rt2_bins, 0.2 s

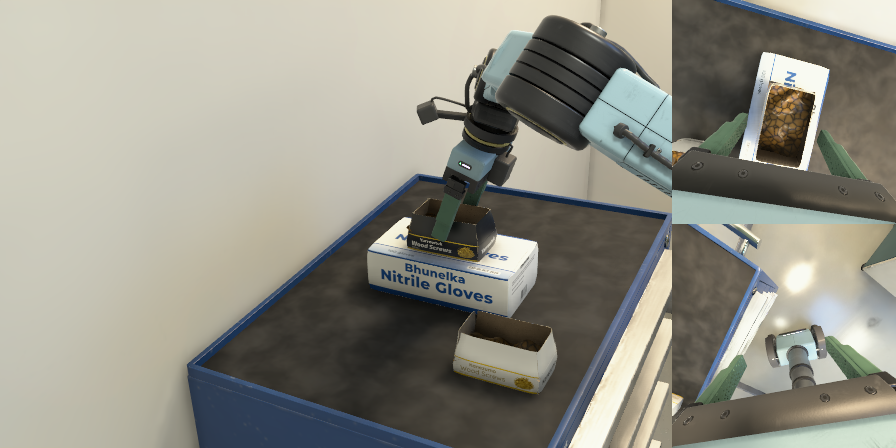R 455 15 155, 0 0 -100, 0 -100 0, 110. L 504 440 116, 24 23 -94, 71 -71 1, 97. Camera -483 836 622, 88 -20 -43, -25 -97 -6

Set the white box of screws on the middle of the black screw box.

0 128 128 128 128 128 128 0 124 125 144 127 130 128 25
